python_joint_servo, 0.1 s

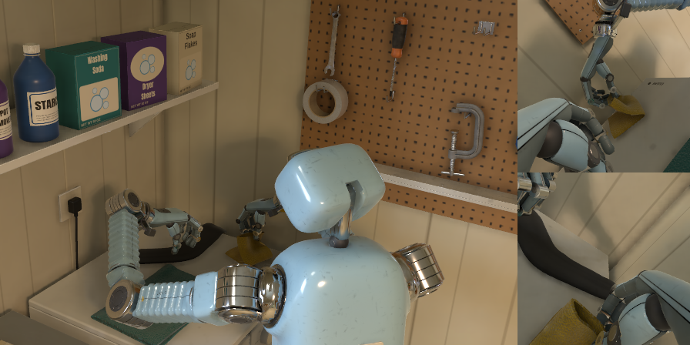R joints 60 19 -16 79 34 -77 3, 690 -20 925, -6 -2 -100, 87 49 -7, 5, tips 16 79 126, 24 103 126, 7 98 127, -11 96 123, -28 99 107. L joints 49 45 -2 76 85 -84 -48, 619 207 953, 4 -7 -100, -46 88 -8, 37, tips 16 -62 127, 24 -116 127, 7 -116 128, -11 -117 122, -27 -120 107. Torso joints 340. Camera -929 479 1836, 88 -28 -39, -28 -96 5
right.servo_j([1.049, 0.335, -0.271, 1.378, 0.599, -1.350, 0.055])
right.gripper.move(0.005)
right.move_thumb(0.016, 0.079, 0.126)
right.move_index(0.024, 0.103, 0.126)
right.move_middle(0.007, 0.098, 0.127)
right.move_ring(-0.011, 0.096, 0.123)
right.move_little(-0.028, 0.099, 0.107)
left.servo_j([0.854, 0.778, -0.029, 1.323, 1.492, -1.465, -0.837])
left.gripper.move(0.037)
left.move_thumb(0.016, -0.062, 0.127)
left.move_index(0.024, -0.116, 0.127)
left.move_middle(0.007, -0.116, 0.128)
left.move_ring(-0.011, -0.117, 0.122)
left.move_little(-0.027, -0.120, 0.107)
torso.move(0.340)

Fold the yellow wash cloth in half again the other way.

right.servo_j([1.122, 0.297, -0.291, 1.190, 0.603, -1.284, 0.002])
right.gripper.move(0.000)
right.move_thumb(0.017, 0.084, 0.124)
right.move_index(0.024, 0.102, 0.126)
right.move_middle(0.006, 0.093, 0.127)
left.servo_j([0.854, 0.778, -0.029, 1.322, 1.493, -1.466, -0.838])
left.move_thumb(0.016, -0.061, 0.126)
left.move_index(0.025, -0.117, 0.127)
